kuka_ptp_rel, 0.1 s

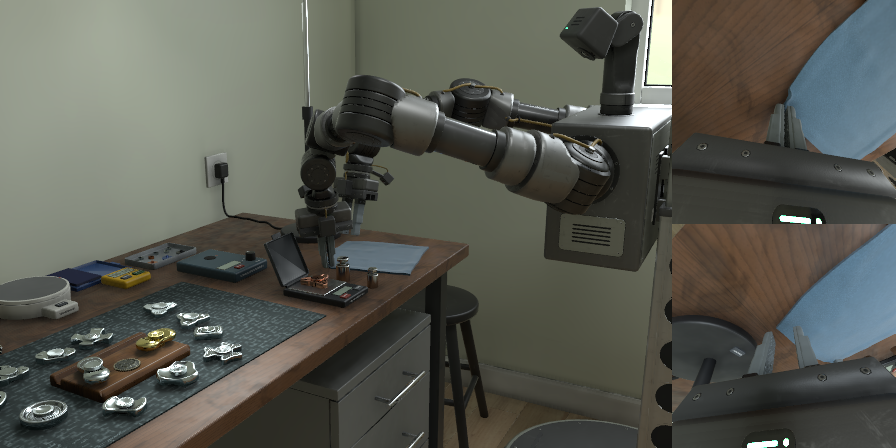R joints 105 -17 -110 45 -65 35 -91, 598 127 34, -1 29 -96, -95 30 10, 27. L joints 118 40 -125 98 -61 23 -78, 550 304 15, 2 -17 -98, -73 -68 10, 3. Torso joints 492. Camera -218 1529 482, 50 -82 -26, -86 -52 -2

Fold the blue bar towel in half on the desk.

L: GRIP(1.8)
